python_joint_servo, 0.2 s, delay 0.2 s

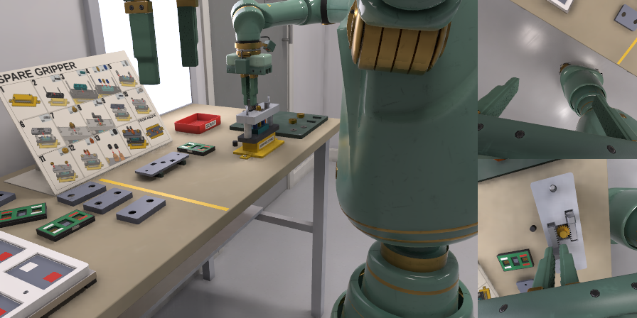R joints 98 68 -92 126 -126 107 -51, 402 -295 129, 0 0 -100, -97 26 0, 9. L joints 16 131 11 125 162 -96 62, 338 334 323, 0 0 -100, 0 -100 0, 110. Torso joints 285. Base. Camera 118 826 400, 26 -90 -35, -96 -26 -4
right.servo_j([1.718, 1.195, -1.598, 2.193, -2.196, 1.861, -0.898])
right.gripper.move(0.009)
left.servo_j([0.277, 2.289, 0.189, 2.189, 2.832, -1.667, 1.082])
left.gripper.move(0.110)
torso.move(0.285)
base.move(0.000, 0.000, 0.000)

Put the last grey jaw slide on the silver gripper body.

right.servo_j([1.702, 1.192, -1.602, 2.191, -2.203, 1.844, -0.888])
right.gripper.move(0.000)
left.servo_j([0.275, 2.290, 0.189, 2.189, 2.832, -1.667, 1.081])
